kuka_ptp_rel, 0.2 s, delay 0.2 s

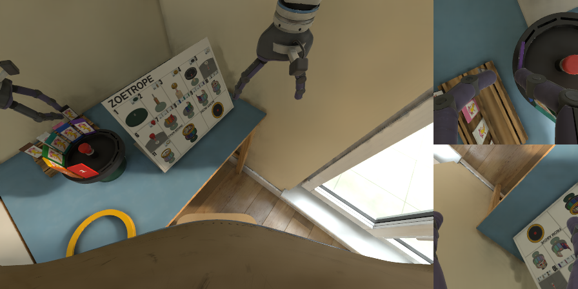R joints 124 9 -102 88 -84 32 78, 391 -118 1043, 0 0 -100, 0 100 0, 126, tips 0 -74 146, 0 74 147. L joints 113 73 -109 84 -72 23 134, 423 465 950, 26 -35 -90, -87 -50 -5, 18, tips 0 17 146, 0 -18 147. Torso joints 475. Base. Camera 90 2 1328, 50 0 -86, 0 -100 0

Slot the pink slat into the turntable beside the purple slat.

R: PTP_REL {A1 -0.01, A2 0.06, A3 0.00, A4 0.05, A5 0.01, A6 -0.02, A7 0.00}
L: PTP_REL {A1 -6.02, A2 -6.87, A3 -2.26, A4 -13.85, A5 2.19, A6 0.96, A7 0.74}
